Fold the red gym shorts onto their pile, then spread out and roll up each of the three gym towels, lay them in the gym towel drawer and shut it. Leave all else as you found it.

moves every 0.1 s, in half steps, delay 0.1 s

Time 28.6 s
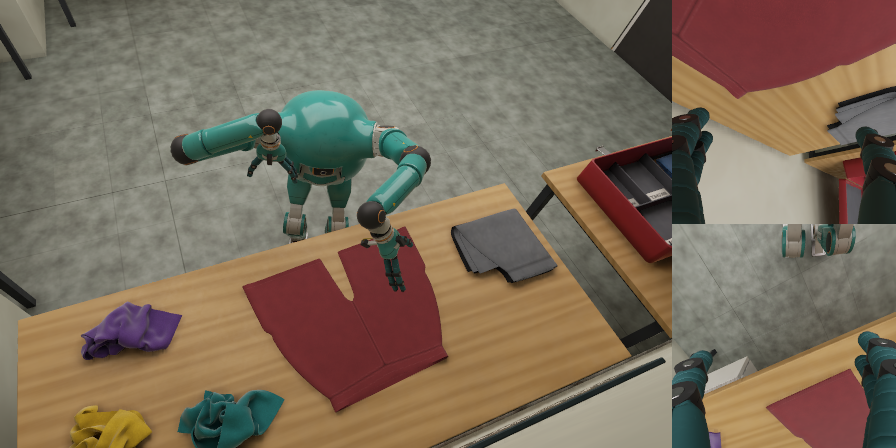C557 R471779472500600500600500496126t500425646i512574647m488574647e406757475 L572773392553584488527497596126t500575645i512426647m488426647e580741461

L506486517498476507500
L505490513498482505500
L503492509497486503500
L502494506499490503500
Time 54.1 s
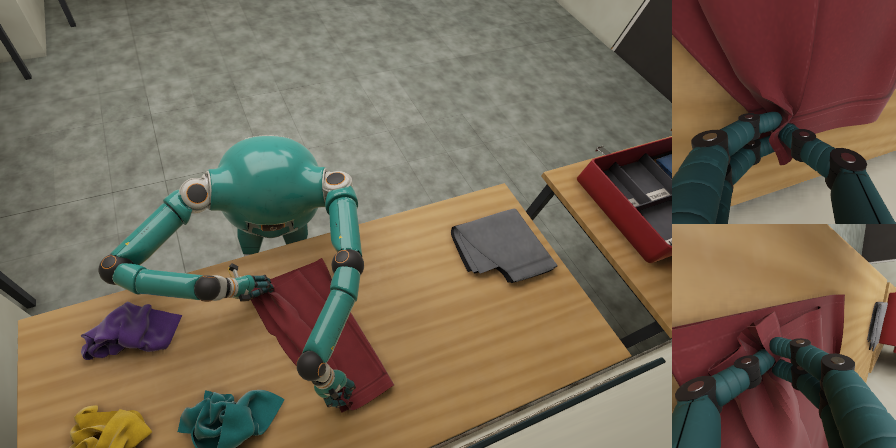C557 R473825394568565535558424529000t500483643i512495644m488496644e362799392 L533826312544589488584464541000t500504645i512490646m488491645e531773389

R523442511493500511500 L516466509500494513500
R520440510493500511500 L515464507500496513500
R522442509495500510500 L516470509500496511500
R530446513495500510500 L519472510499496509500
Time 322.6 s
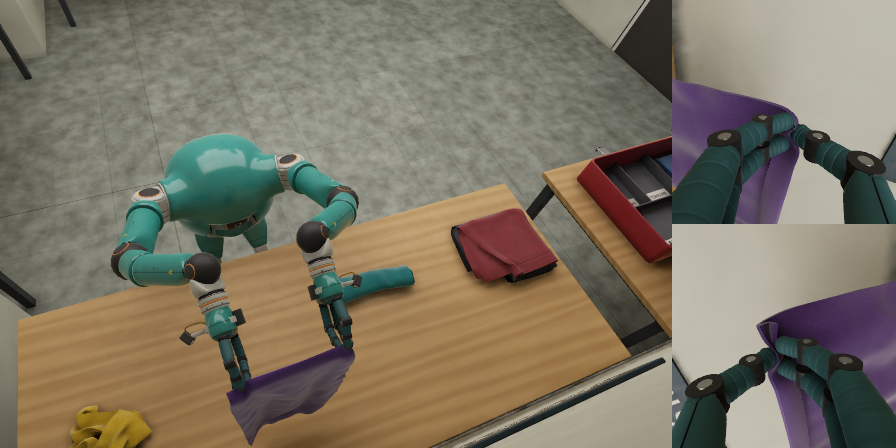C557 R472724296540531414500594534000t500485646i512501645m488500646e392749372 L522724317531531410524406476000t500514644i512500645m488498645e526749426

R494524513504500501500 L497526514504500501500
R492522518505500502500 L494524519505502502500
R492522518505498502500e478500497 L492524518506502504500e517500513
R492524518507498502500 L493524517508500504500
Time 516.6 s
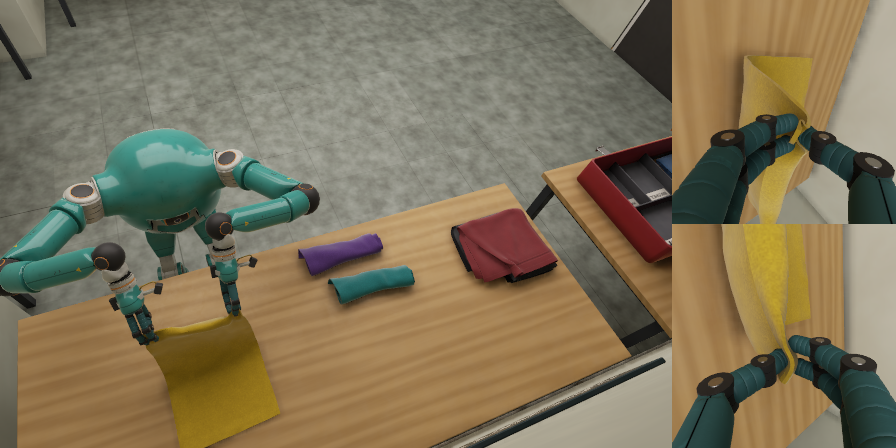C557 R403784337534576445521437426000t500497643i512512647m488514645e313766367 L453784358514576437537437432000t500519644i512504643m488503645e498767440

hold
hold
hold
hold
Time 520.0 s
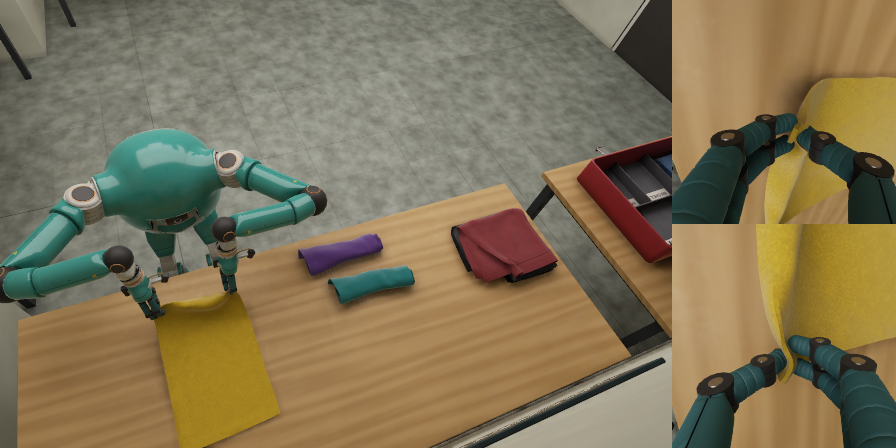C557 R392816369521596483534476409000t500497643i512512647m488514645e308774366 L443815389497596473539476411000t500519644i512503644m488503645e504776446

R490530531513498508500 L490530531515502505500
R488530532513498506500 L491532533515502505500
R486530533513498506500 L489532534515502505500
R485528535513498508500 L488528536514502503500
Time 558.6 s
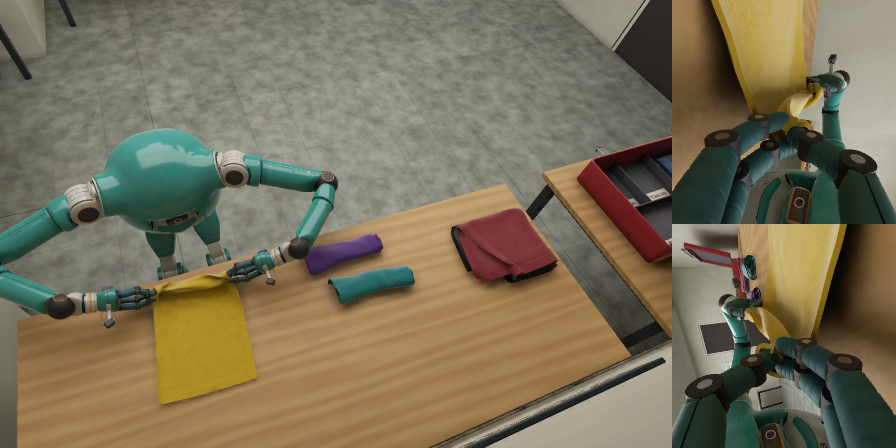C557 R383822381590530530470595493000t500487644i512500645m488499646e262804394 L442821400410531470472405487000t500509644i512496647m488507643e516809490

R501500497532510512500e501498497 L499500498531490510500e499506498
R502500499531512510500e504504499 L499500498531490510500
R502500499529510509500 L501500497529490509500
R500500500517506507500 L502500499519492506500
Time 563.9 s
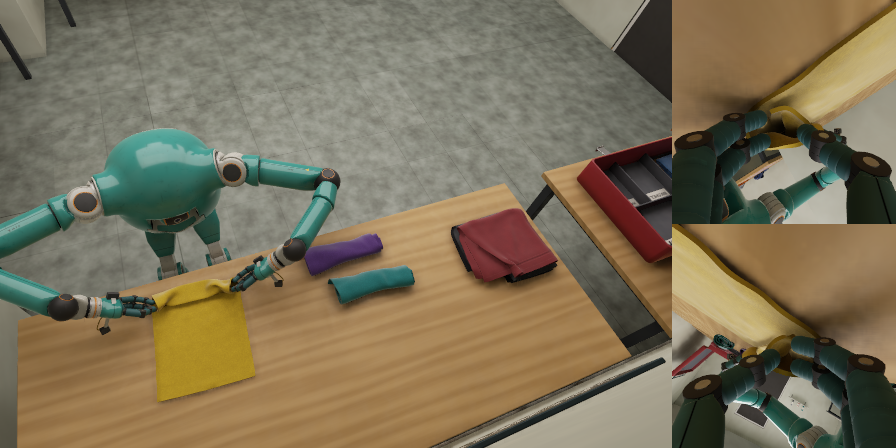C557 R383827374577558526440553560009t500488643i512514645m488513645e269780387 L448826395422557474488446416025t500520646i512477648m488480647e517794481

R478496491497498499500t500493502i500505501m500506502 L524496506497502499500
R500500500500500500500i500504501 L500500500500500500500
R510502505
Li500501500
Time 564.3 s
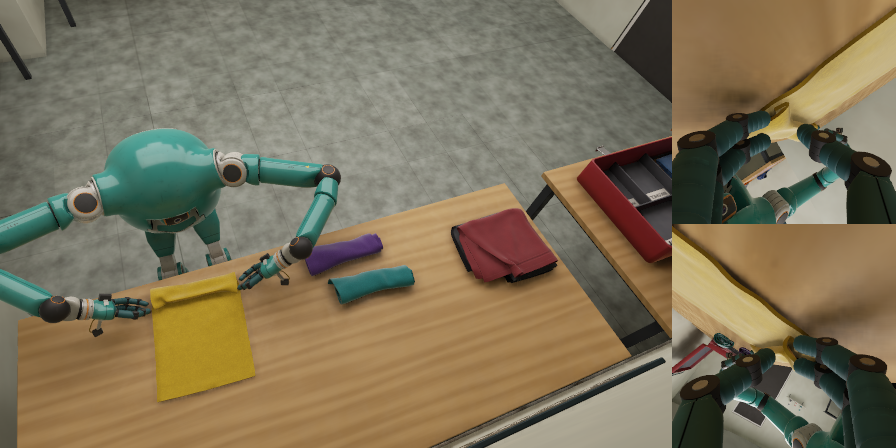C557 R380826373577558526440554559018t500482645i512517646m488517646e268779389 L451826396422557474487445417023t500520646i512480647m488480647e517793484

hold
hold
hold
Le500488500
Le500474500
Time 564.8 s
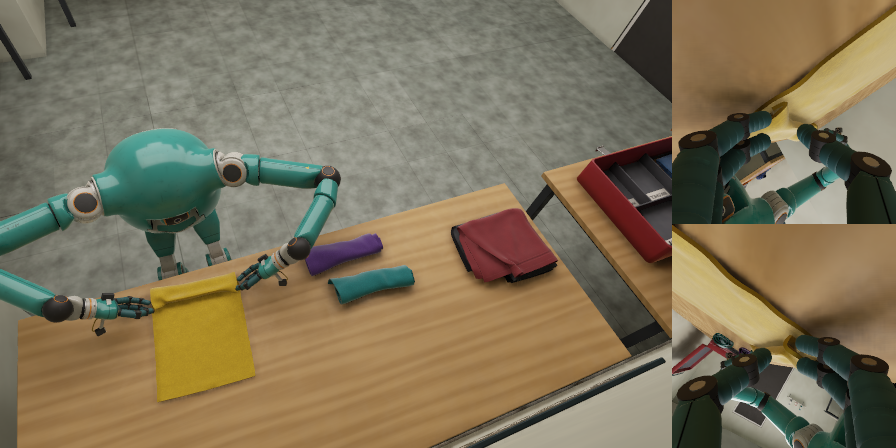C557 R380826373577558526440554559021t500480646i512518646m488519647e268779388 L450826396422557474488446417023t500520646i512481647m488480647e517794483

Le499466498
L498500501e499466498
Re502496499 Le497468499
Re502498499 Le497470497
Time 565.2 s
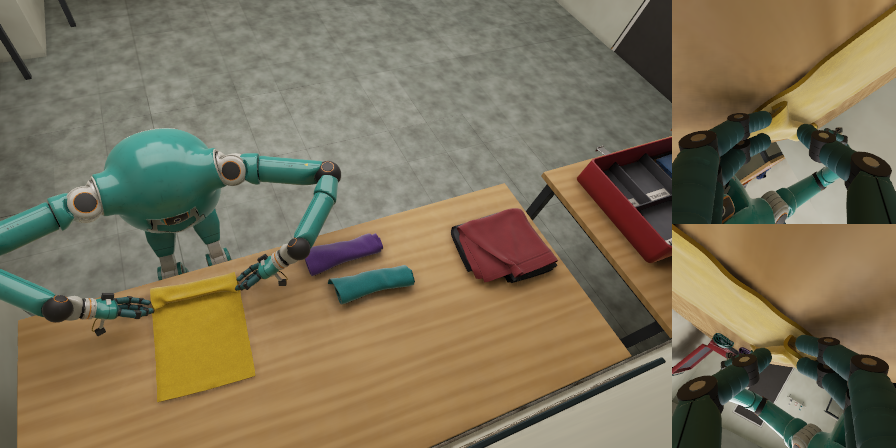C557 R380826373577558526440554559021t500480646i512518646m488519647e268779388 L450826396422557474487446417023t500520646i512481647m488480647e517787483

Le497474497
Le496478495
Le496478495
Le496478495
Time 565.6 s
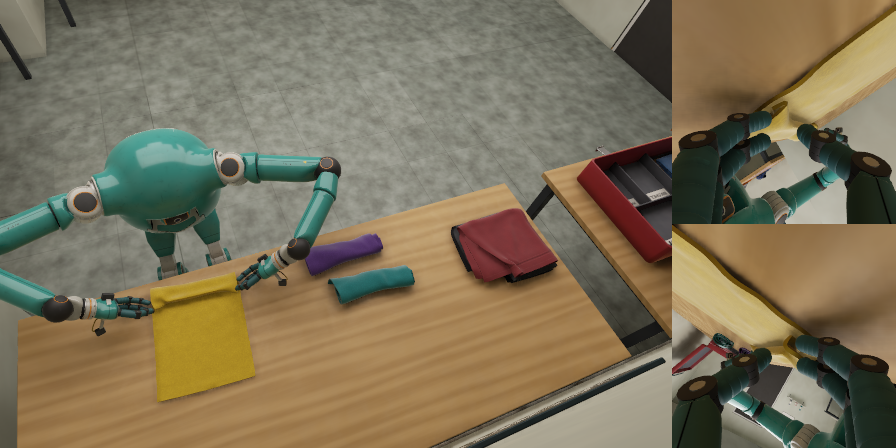C557 R380827373577558526440554559021t500480646i512518646m488519647e268779388 L450826396422557474487446417023t500520646i512481647m488480647e516781482

Le496478495
Le496480495
Le494476496
hold
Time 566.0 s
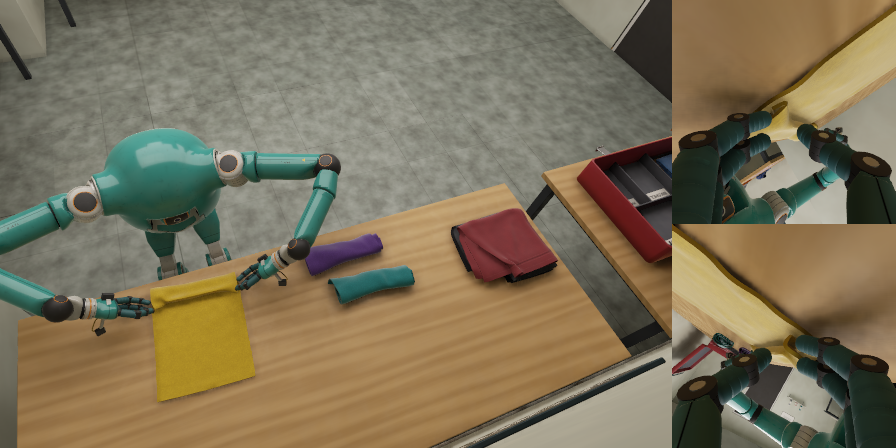C557 R380826373577558526440554559021t500480646i512518646m488519647e268779388 L450826396422557474488446417023t500520646i512481647m488480647e515777482

hold
hold
hold
hold
R494488502488492496500 L506490506488508496500
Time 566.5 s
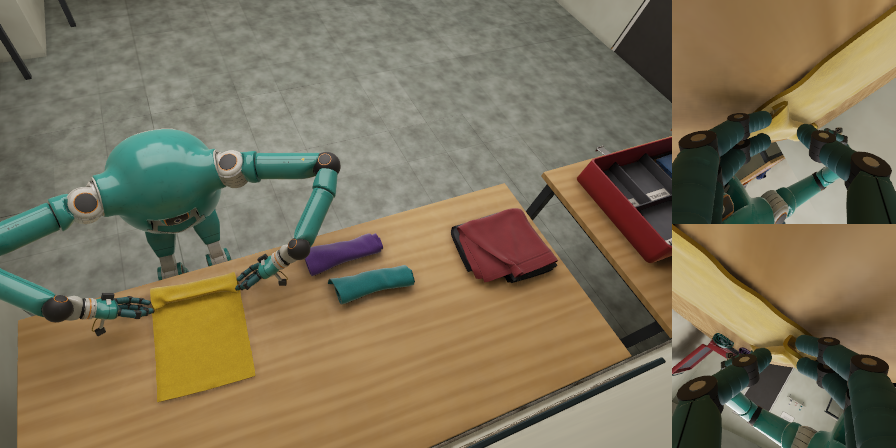C557 R380826373577558526440554559021t500480646i512518646m488519647e268779388 L450826396422557474488446417023t500520646i512481647m488480647e515775482

R489476506478482491500 L514478514476518494500
R486472509473478489500 L517472517472522493500
R488474507473480489500 L516474515471520491500
R488474507473480489500 L516474515471520491500
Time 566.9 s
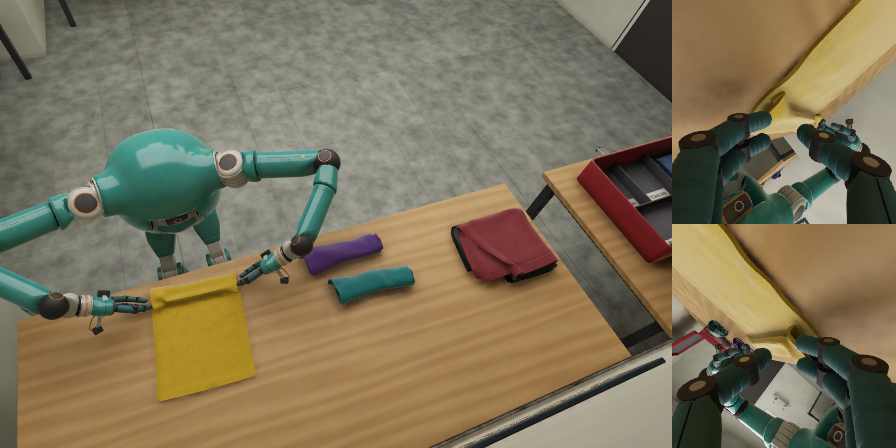C557 R379822374578557527437564544021t500480646i512518646m488519647e266777391 L452822398422557474477435427023t500520646i512481647m488480647e515774485

R488474509473480489500 L516476514474520492500
R493484505483488493500 L509484507483512495500
R498496501495496498500
R500500500 L500500500
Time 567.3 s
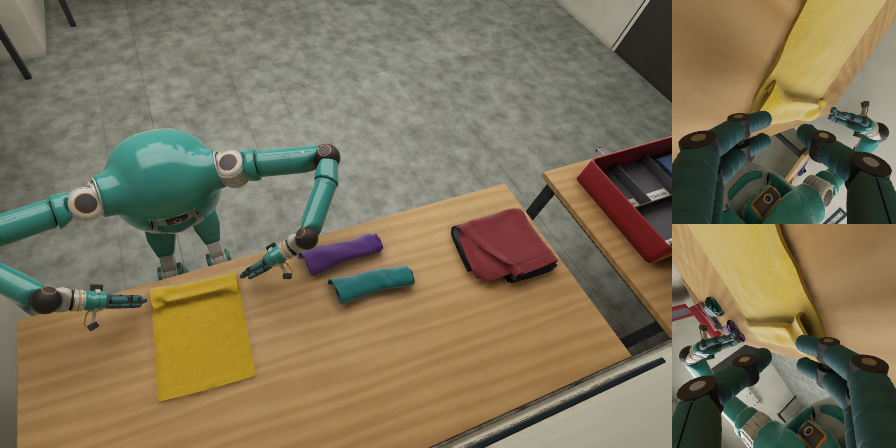C557 R376818375578556526438575524021t500480646i512518646m488519647e264774394 L455817401422556474465425444023t500520646i512481647m488480647e515773489

hold
R500500500495496498500t500496500i500504500m500504500 L500500500496504499500t500504500i500496500m500497500e499492496
R500500500466474489500t500488500i500513500m500512500 L500500500466526489500t500512500i500488500m500488500
R499500498432452478500t500480500i500520500m500520500 L502500499432548478500t500520500i500480500m500480500
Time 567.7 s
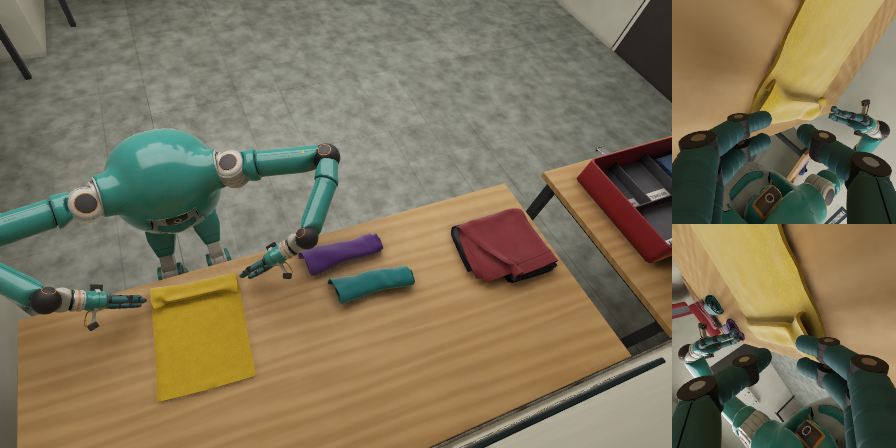C557 R376817376579556526439576522023t500480646i512519647m488520647e264774394 L455817401421556474464424445023t500521646i512480647m488480647e514772489

R500500500418442472500t500475500i500526500m500525500 L502500499418558472500t500525500i500474500m500474500
R498498501415440471500t500478500i500522500m500522500 L503498501415560471500t500521500i500478500m500478500
R498498501415438471500 L501500502415562471500m500486499
R500498500415438471500 L500500500413562472500
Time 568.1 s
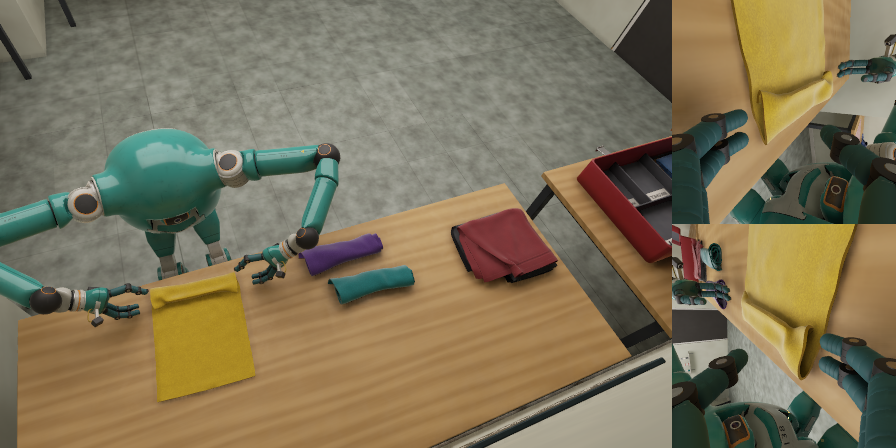C557 R376818375578556526458579455071t500455646i512544647m488543647e264775394 L455817401422556474440421510072t500545646i512456647m488456647e515773489

R500500500415438471500 L500498500414562474500
R500500500414438469500 L500498500415560471500
R500500500414440469500 L500500500415560471500
R500502500415440471500 L500502500413562472500
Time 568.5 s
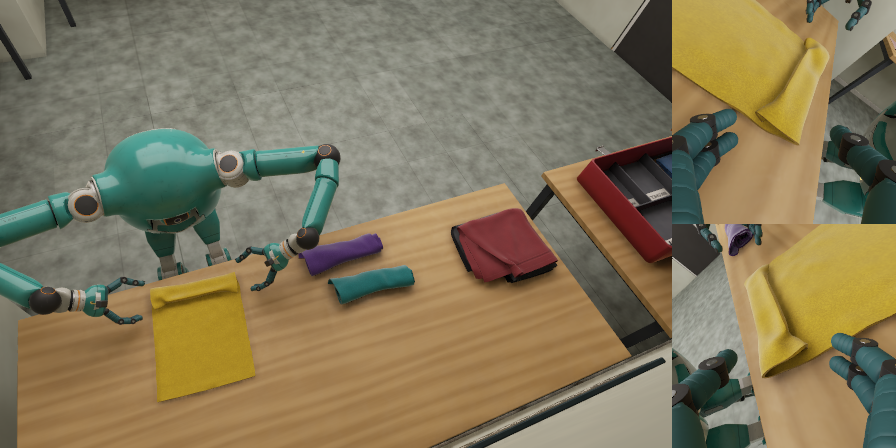C557 R376817375578556527505537407084t500448646i512550647m488550647e264775394 L455816402421556474448463577084t500551646i512450647m488450646e515774490

R500502500415438471500 L500500500413562472500
R500500500415438471500 L500500500415560471500e499498498
R500500500415440471500 L500500500415560471500
R500500500414440469500 L500500500413562472500
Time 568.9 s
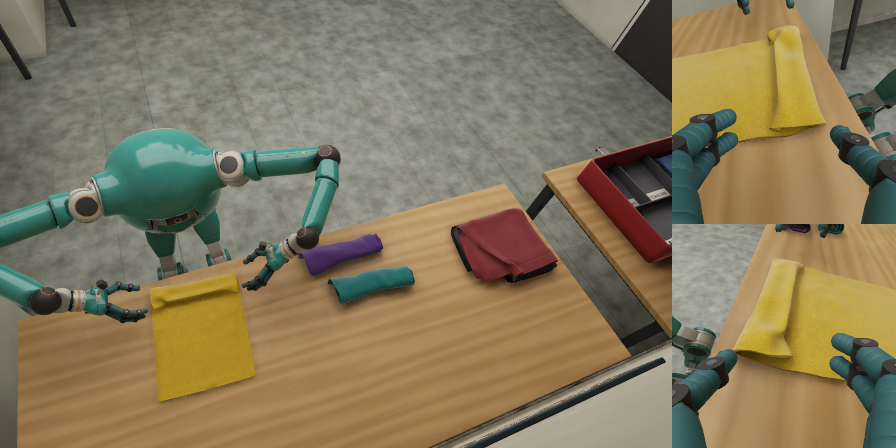C557 R376817375578556527548471417085t500448646i512550647m488550647e264776394 L455817402421556474489528595084t500551646i512450647m488450646e515774490

R500500500414438469500e502498499 L500502500415562471500
R500500500413438472500 L500500500415560471500
R500500500415440471500 L500500500416560473500
R500502500415440471500 L500500500415560471500
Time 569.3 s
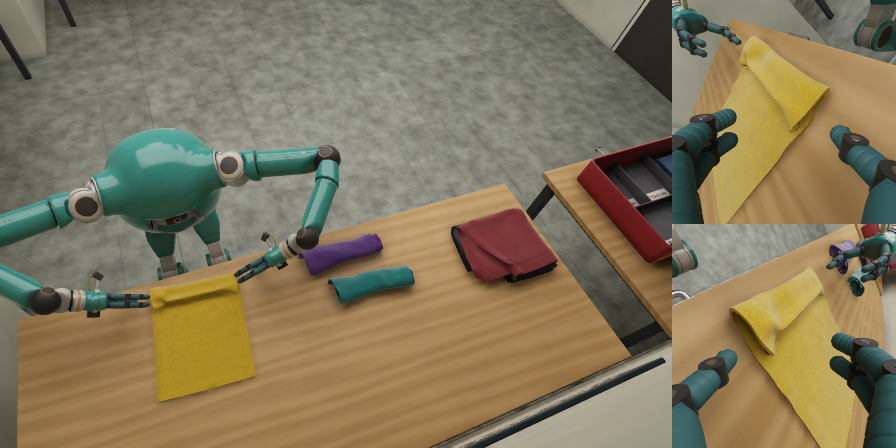C557 R376817375579556526561423480085t500448646i512550647m488550647e264776394 L456817402421556474537576553084t500551646i512450647m488450646e515775489

R500500500415440471500 L500500500413560472500e499500498
R500500500415440471500 L500500500413560472500
R500500500415438471500 L500498500413560472500
R500500500415440471500 L500500500415560471500
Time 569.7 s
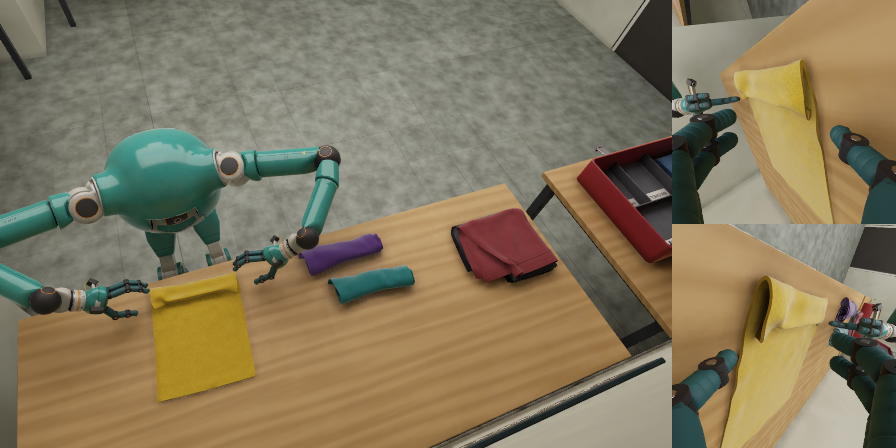C557 R376817375579556527535424555085t500448646i512550647m488550647e264777394 L456817402421555474561576478084t500551646i512450647m488450646e515775490

R500500500415440471500 L500500500415560471500
R499500503418442472500e499500503 L499502503418558472500e500498500
R500506511439456477500 L493506511439544479500
R499512522461472486500 L485510518461528486500
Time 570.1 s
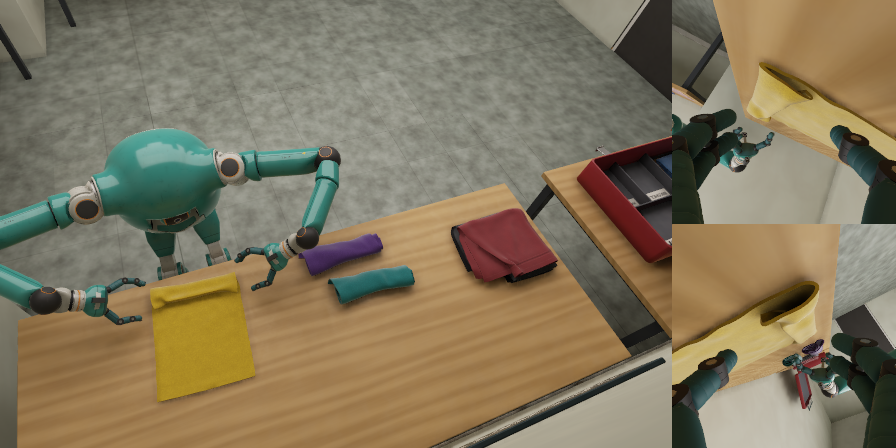C557 R376817375578556527488471595085t500448646i512550647m488550647e263779394 L456817402421555474548529417084t500551646i512450647m488450646e515776490

R497514527471480491500 L483516523471520489500
R497512527474482492500 L484514521474518492500
R497508516485488495500 L490508512485512495500
R499504504495496498500
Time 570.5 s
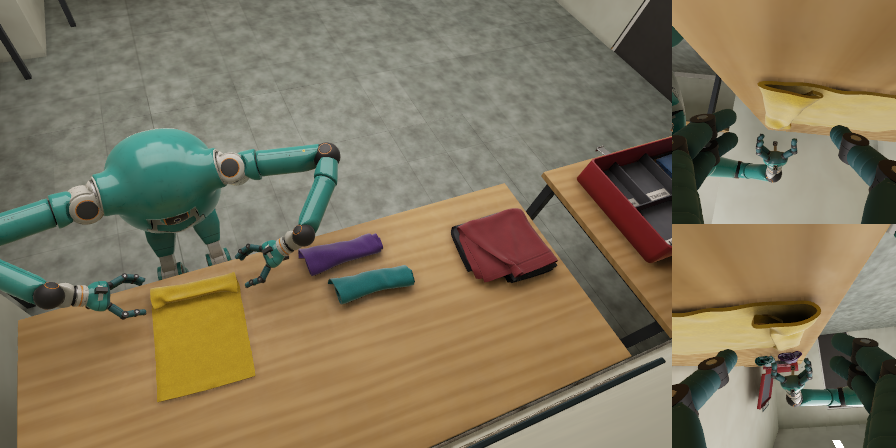C557 R376820381578556527469497595085t500448646i512550647m488550647e262776396 L452820406421555474533503406084t500551646i512450647m488450646e515775493

L500500500500500500500
hold
hold
Rt500496500i500504500m500504500 L500502500t500504499i500496499m500496500
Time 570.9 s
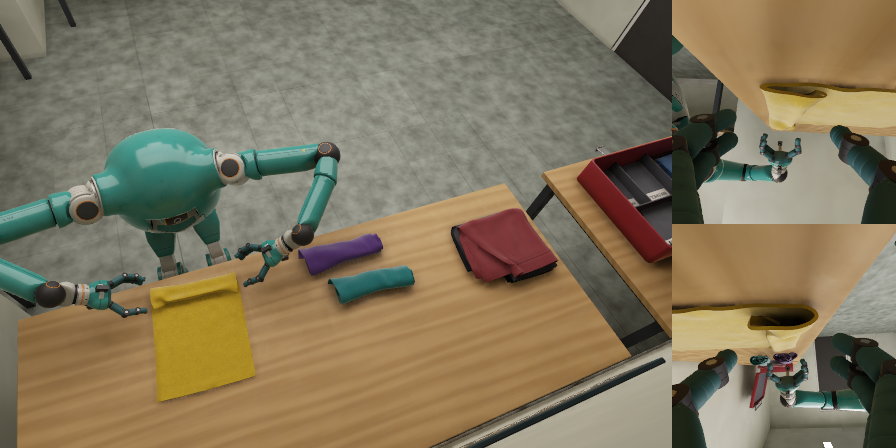C557 R376820381578556527468500595085t500448646i512550647m488550647e262776396 L452820406421556474531500405084t500551646i512450647m488450646e515775493

R504502501i500505500m500505500 L497504497t500505499i500495499m500495500
R510502503 L494506496499502498500i500496500m500496500
R510504505 L494506494
R510504505498500501500 L494504494t500501500
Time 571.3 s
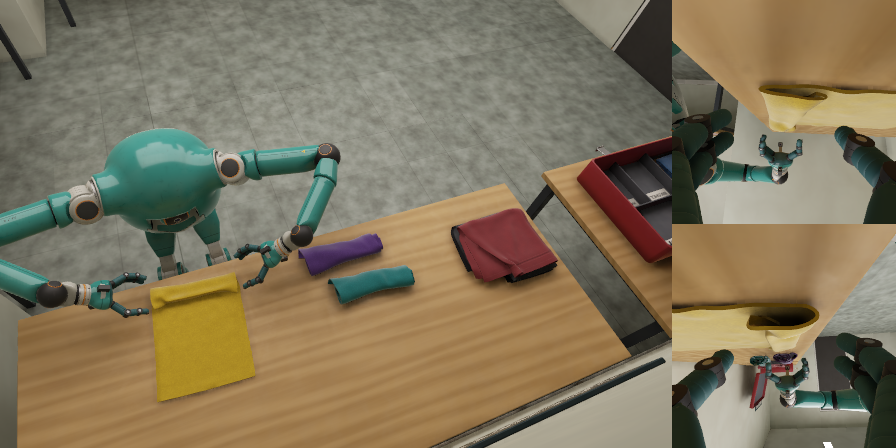C557 R377821382578556527468500595092t500445646i512554647m488554647e262777395 L451821406421556475531500405093t500555645i512445646m488446646e515775492

R510504503 L494504494497500499500
R510504503 L492506495497502499500
R510504503 L492506495
R511504502498500501500 L494506494
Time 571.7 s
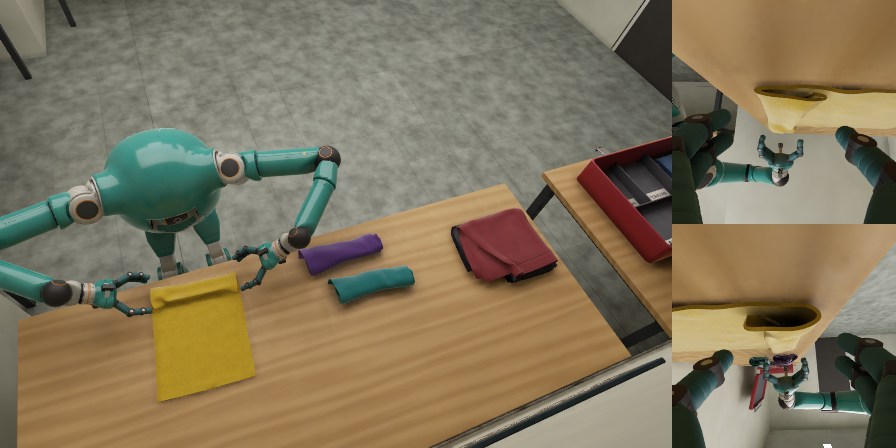C557 R379822383578556526468501595093t500445646i512555647m488555647e263780394 L449822404421556475530499405094t500556645i512445647m488446646e515777490

R512504504 L494506494499502498500
R510504505497500499500 L494506494
R510504503 L494506494497502499500
R510504503 L494506494
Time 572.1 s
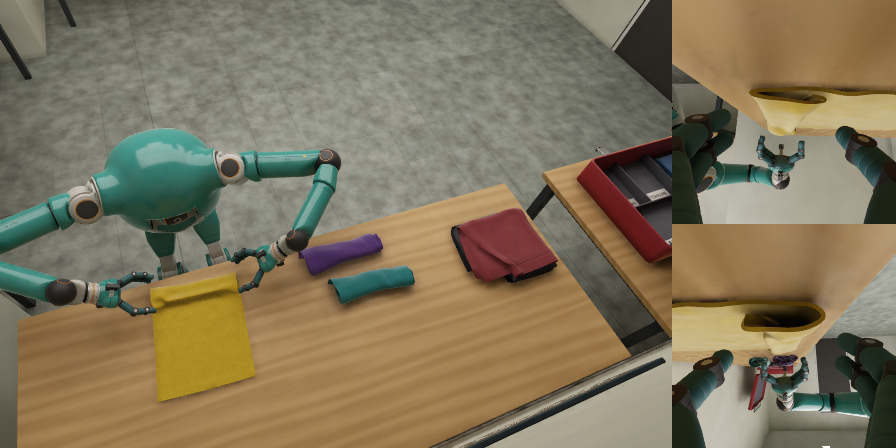C557 R381822383578557525468502595093t500445646i512555647m488555647e264783392 L448823403421557475529498404094t500556645i512445647m488446646e516778488

R510504505 L494506494
R508506505498500501500 L494506494499500498500
R508506504 L494508496
R507508502 L493508498
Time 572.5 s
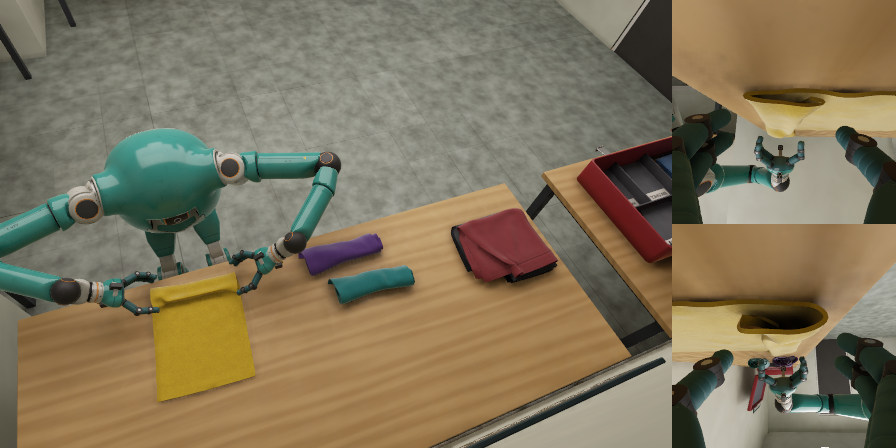C557 R383824384578557525467503594093t500445646i512555647m488555647e265785390 L447825402422557475528497404094t500556645i512445647m488446646e516779486

R505510502 L496510499500502500500
R505510502 L495510498
R505510502 L495510498
R507508502 L493508498
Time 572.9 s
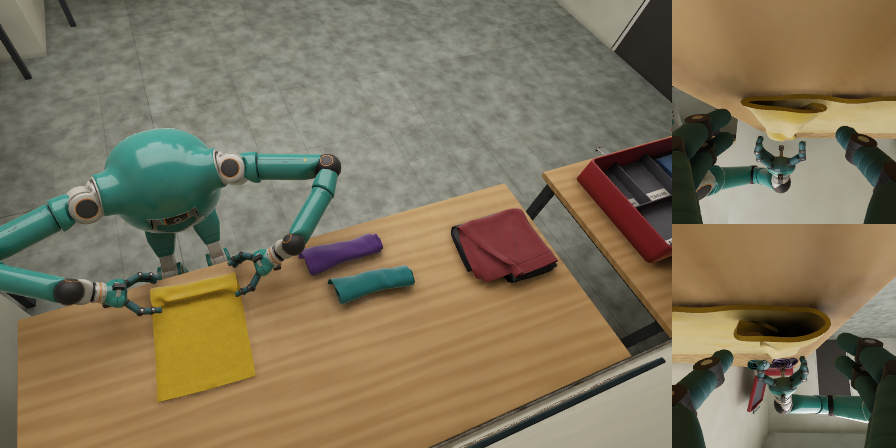C557 R385826385578557525467503595093t500445646i512555647m488555647e266787389 L445827401422557476527497404094t500556645i512445647m488446646e516781485

R507508502498498501500 L493508498498500501500
R505510502 L495508498
R505510502 L495510498
R506508504e504500494 L493508498
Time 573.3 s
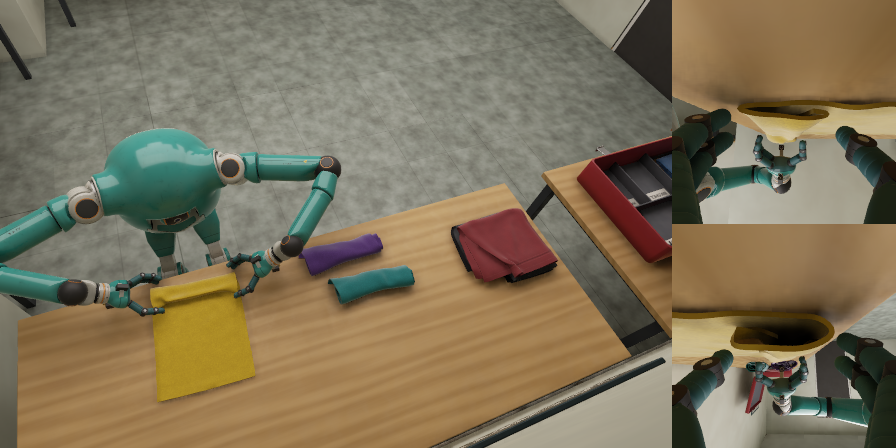C557 R386828385578557525467504594093t500445646i512555647m488555647e267789388 L444829401422557475527496404094t500556645i512445647m488446646e516782484

R505506502499500498500 L493508498499500498500
R503504501
hold
hold
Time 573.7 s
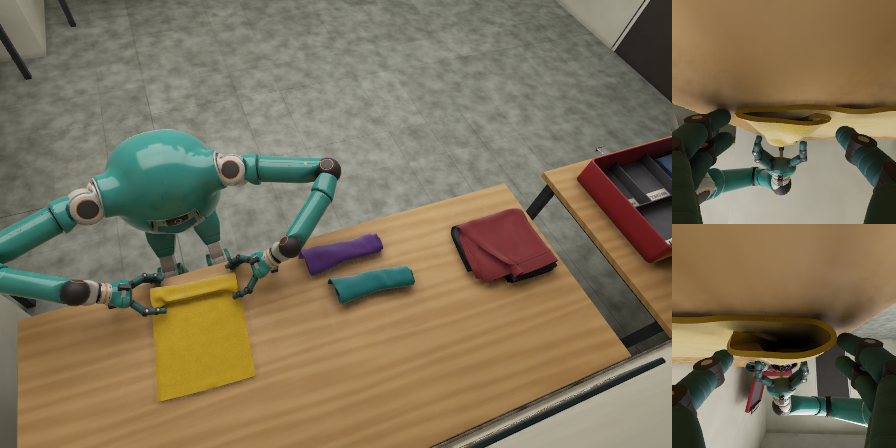C557 R387829386578557525467504594093t500445646i512555647m488555647e268790387 L443830401422557475527496404094t500556645i512445647m488446646e516783483

hold
R502502499503502501500 L500502500503498501500
R501506496513510506500 L499504498512490504500
R500508494520514508500 L499504498520486508500
R501504496515510505500 L499502498513490506500
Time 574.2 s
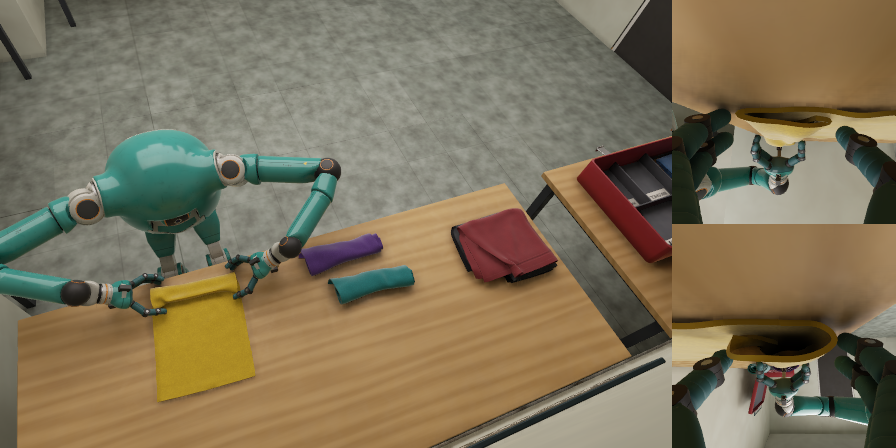C557 R387830385578557525470500595093t500445646i512555647m488555647e268790387 L443830400422557475530500405094t500556645i512445647m488446646e516784483

L499500498505496502500
L500500500
hold
R499500503t500505500i500496500m500497500 Lt500495500i500504500m500505500
R498500505t500513500i500489500m500489500 L499500504t500487500i500512500m500512500
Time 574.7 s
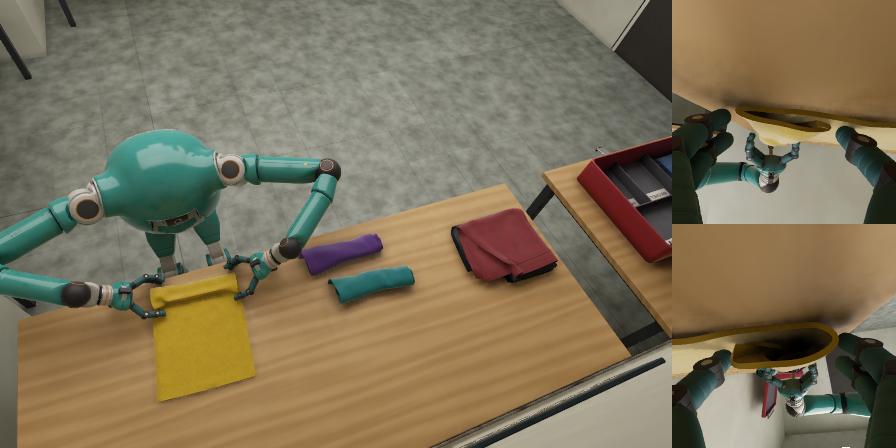C557 R387830385578558525474493596093t500445646i512555647m488555647e268790386 L443831400421557475534507406094t500556645i512445647m488446646e516784483

R498500505i500489500 L498500507m500512500
R498498507i500488500m500489500 L496500508i500512500m500512500
R497498510i500488500m500489500 L498500507t500496500i500512500m500512500
R497498510t500502500i500488500m500489500 L499498509t500497500i500512500m500512500
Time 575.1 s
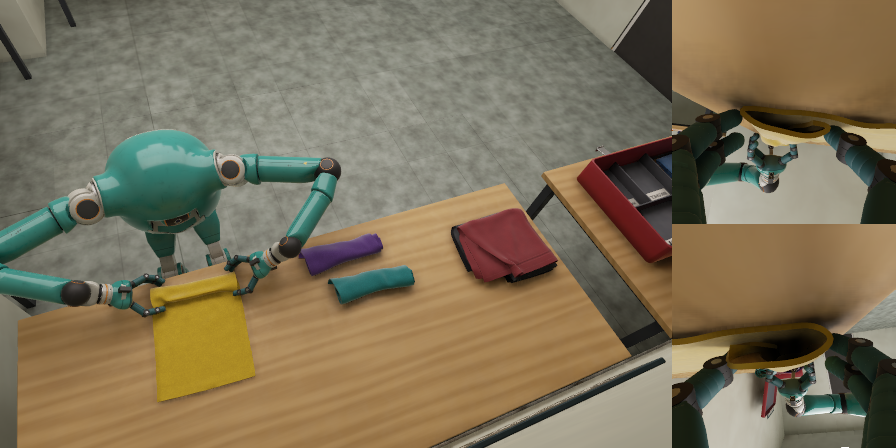C557 R387830386578557525474493596071t500456646i512544647m488545647e268790387 L443831401421557476534507406070t500544645i512456647m488457646e516783484

R496500508t500504500i500488500m500488500 L499498509499500498500t500495500i500512500m500512500
R496500508t500508500i500488500m500488500 L496500508t500490500i500512500m500512500
R496498508t500511500i500489500m500488500 L496500508t500488500i500510500m500505500
R499498509t500512500i500494500m500494500 L498500507t500488500i500505500m500505500
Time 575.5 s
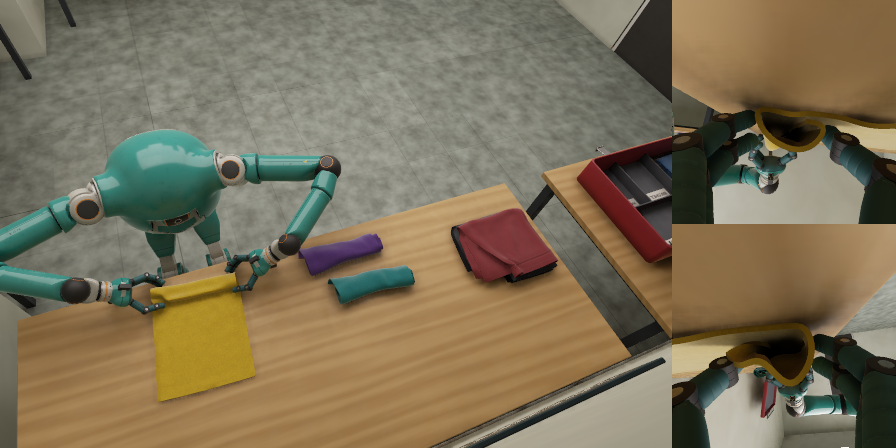C557 R386830388578558525474493596054t500460646i512530647m488532647e267788388 L442830403422557475535507406052t500539645i512470647m488471647e516782485

R498498507499500498500t500512500i500496500m500495500 L498498507i500501500m500501500
R499500504t500511497i500490497m500490497 Lt500490498i500509498m500511498
R499500503t500521492i500480494m500480494 Lt500480493i500519494m500520494
Rt500523490i500477492m500477492 Lt500473488i500526490m500526491
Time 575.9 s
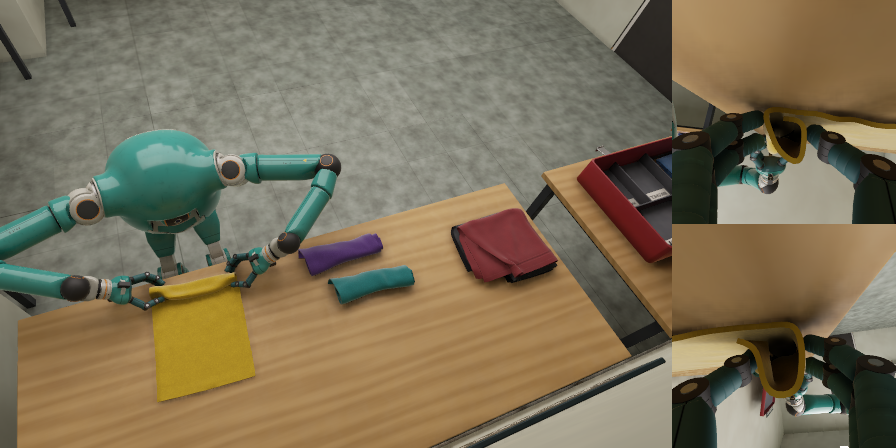C557 R386829389578557525474493596031t500474646i512522646m488523647e266787389 L442830405422557475535507406034t500527645i512476647m488476646e516782486

Rt500513496i500487497m500487497 Lt500480492i500519494m500518494
Rt500501501i500497500m500496500 Lt500493499i500509499m500508499
Rt500498502i500500501m500499501 Lt500500502i500502501m500503501
Rt500497502i500500501m500500501 Lt500502502i500501501m500502501
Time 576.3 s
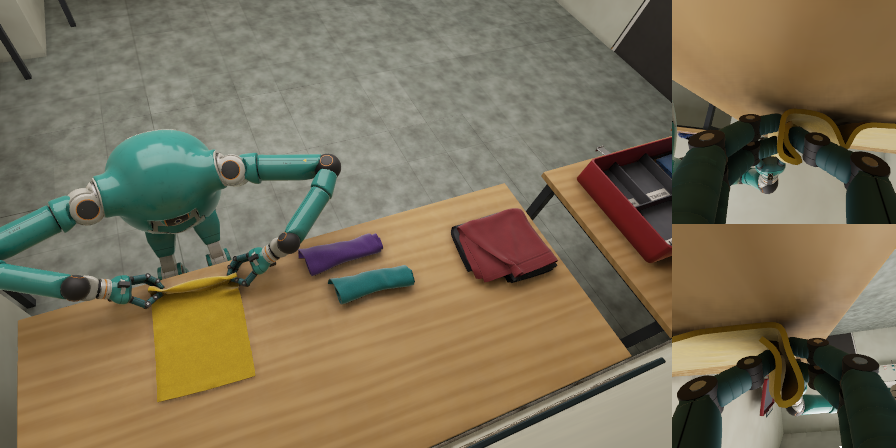C557 R386829389578557525474493596004t500487641i512508643m488509643e266787389 L442830405422557475535507406002t500511640i512493642m488492643e516782486

Rt500497502i500501502m500501501 Lt500503502i500500501m500501501
Rt500497502 Li500500501m500501501
Rt500497501i500501501m500501501 Lt500503502i500499501m500500501
Rt500498501 Lm500499501
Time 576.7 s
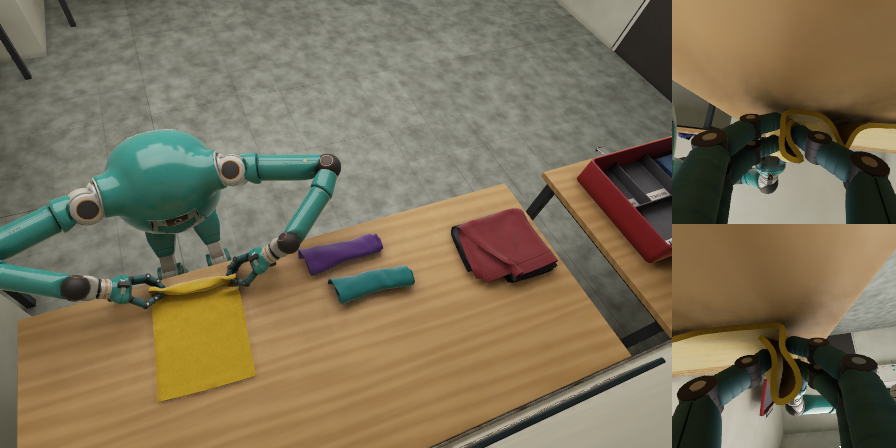C557 R386829389578557525474493596009t500484643i512509645m488510645e266787389 L442830404422557475535507406006t500515643i512492645m488491645e516782486

Rt500498501i500501501m500501501 Lt500503502i500499501
Rt500498501
hold
hold
hold
